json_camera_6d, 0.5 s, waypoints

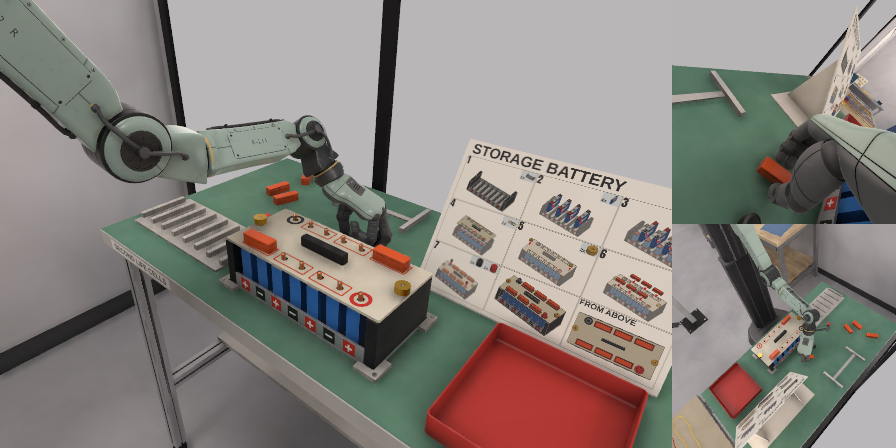R 55 42 993, -2 87 49, 95 18 -27, 33, tips 19 30 149, 31 82 150, 8 83 150, -13 49 79. Base. Camera 1414, 2 -87 -49
{"arm": {"position": [0.055, 0.042, 0.993], "rotation": [0.322, -0.461, 0.827, 0.946, 0.176, -0.271], "gripper": 0.033, "thumb": [0.019, 0.030, 0.149], "index": [0.031, 0.082, 0.150], "middle": [0.008, 0.083, 0.150], "ring": [-0.013, 0.049, 0.079]}, "base": [0.000, 0.000, 0.000]}

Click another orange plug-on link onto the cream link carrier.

{"arm": {"position": [0.055, 0.048, 0.997], "rotation": [0.322, -0.463, 0.826, 0.947, 0.175, -0.271], "gripper": 0.003, "thumb": [0.019, 0.041, 0.149], "index": [0.031, 0.072, 0.150], "middle": [0.008, 0.071, 0.150], "ring": [-0.013, 0.049, 0.079]}, "base": [0.000, 0.000, 0.000]}
